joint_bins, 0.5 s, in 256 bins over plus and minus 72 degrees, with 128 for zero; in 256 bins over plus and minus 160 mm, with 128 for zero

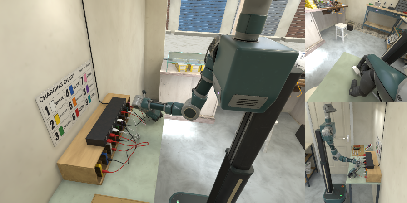R joints 11 -1 16 75 -35 -112 168, 364 -349 -1, 7 -42 -91, -100 -2 -7, 25, tips 16 19 106, 16 74 108, 7 44 74, -10 40 66, -22 39 59. Torso joints 910. Base. Camera 286 590 731, 8 -84 -54, -99 -12 3

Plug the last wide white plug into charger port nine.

142 132 136 108 126 128 134 65 128 128 128 128 128 128 128 128 128 128 128 128 128 128 128 127 128 128 128
